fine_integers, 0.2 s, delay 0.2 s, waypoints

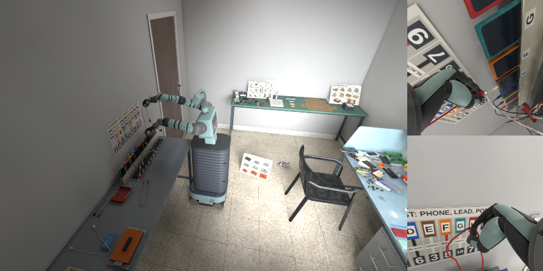R 620 145 1310, 51 48 -72, 80 -56 19, 0, tips 14 31 90, 16 44 91, 5 38 54. L 625 169 998, -7 95 -30, -100 -7 0, 1, tips 13 -31 104, 17 -45 105, 3 -46 105. Base. Camera -338 1747 2147, 19 -81 -55, -98 -22 -1
61985,14531,131033,-23952,-13664,-10905,0,1428,3146,8991,1612,4360,9099,542,3776,5421,62500,16940,99775,-14938,13845,10946,149,1280,-3111,10406,1723,-4481,10531,322,-4559,10503,0,0,0

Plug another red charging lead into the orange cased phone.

62100,15551,130883,-23984,-13756,-10877,35,1543,3557,8810,1677,3999,8897,541,3784,5423,62586,17727,99601,-14949,13891,10968,0,1448,-4635,9900,1723,-3383,10132,422,-4061,10303,31,-173,-27
